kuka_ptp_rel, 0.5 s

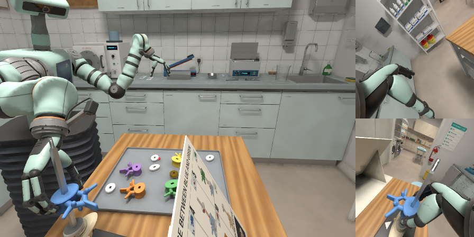R joints -45 80 49 113 85 -116 168, 268 -668 1040, 36 -20 -91, -49 -87 0, 45, tips 13 8 105, 17 65 105, 3 65 105. L joints 65 -15 25 108 42 -159 54, 535 167 1109, 0 0 -100, -100 0 0, 81, tips 13 10 103, 18 -89 104, 3 -90 105. Torso joints 270. Base. Camera 417 -988 1305, 17 91 -37, 98 -19 -1

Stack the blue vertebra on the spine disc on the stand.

R: PTP_REL {A1 0.49, A2 -0.22, A3 -2.56, A4 -0.02, A5 -2.10, A6 1.97, A7 0.20}
R: GRIP(29.8)
